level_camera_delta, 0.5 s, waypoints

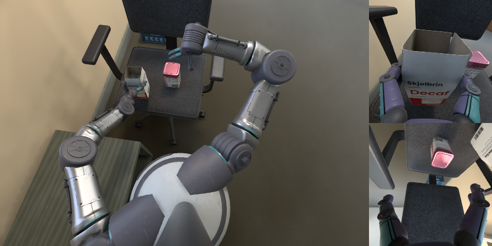R 6 464 453, -11 83 55, -98 0 -20, 83, tips 0 -60 89, 8 60 91, -8 59 90. L -219 600 425, 5 29 96, 100 -2 -5, 75, tips 0 48 96, 8 -39 98, -8 -39 98. Camera 814, 0 93 36, 100 0 0

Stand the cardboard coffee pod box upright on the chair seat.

R501499500t500500499i500500499m500500500 L519531518501507500485t500473504i500536495m500531497
